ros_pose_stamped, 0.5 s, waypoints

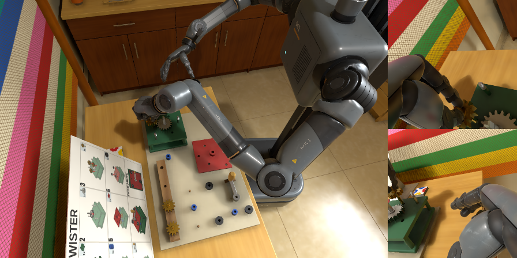R 526 -115 116, -9 80 -60, 100 9 -3, 96, tips 17 -13 122, 29 106 123, 6 107 125, -18 107 121. L 628 111 142, 5 -4 -100, -89 46 -6, 0, tips 17 -36 123, 24 -53 125, 6 -45 63, -14 -43 56. Base. Camera 508 615 827, -4 -55 -84, -100 4 2
right_pose: {position: {x: 0.5261, y: -0.1149, z: 0.1156}, orientation: {x: -0.608, y: -0.656, z: -0.292, w: 0.340}}
right_gripper: {position: 0.0960}
right_thumb: {thumb_x: 0.0169, thumb_y: -0.0126, thumb_z: 0.1220}
right_index: {index_x: 0.0291, index_y: 0.1060, index_z: 0.1235}
right_middle: {middle_x: 0.0056, middle_y: 0.1069, middle_z: 0.1246}
right_ring: {ring_x: -0.0180, ring_y: 0.1068, ring_z: 0.1211}
left_pose: {position: {x: 0.6280, y: 0.1111, z: 0.1417}, orientation: {x: -0.519, y: 0.854, z: -0.030, w: 0.010}}
left_gripper: {position: 0.0000}
left_thumb: {thumb_x: 0.0171, thumb_y: -0.0356, thumb_z: 0.1230}
left_index: {index_x: 0.0240, index_y: -0.0530, index_z: 0.1251}
left_middle: {middle_x: 0.0056, middle_y: -0.0449, middle_z: 0.0631}
left_ring: {ring_x: -0.0135, ring_y: -0.0425, ring_z: 0.0564}
base: {forward: 0.0000, left: 0.0000, turn_left: 0.000}

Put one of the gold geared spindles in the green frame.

left_pose: {position: {x: 0.6278, y: 0.1114, z: 0.1306}, orientation: {x: -0.518, y: 0.855, z: -0.030, w: 0.010}}
left_thumb: {thumb_x: 0.0206, thumb_y: -0.0485, thumb_z: 0.1186}
left_index: {index_x: 0.0231, index_y: -0.0395, index_z: 0.1194}
left_middle: {middle_x: 0.0056, middle_y: -0.0449, middle_z: 0.0630}
left_ring: {ring_x: -0.0134, ring_y: -0.0426, ring_z: 0.0564}
base: {forward: 0.0001, left: 0.0000, turn_left: 0.000}
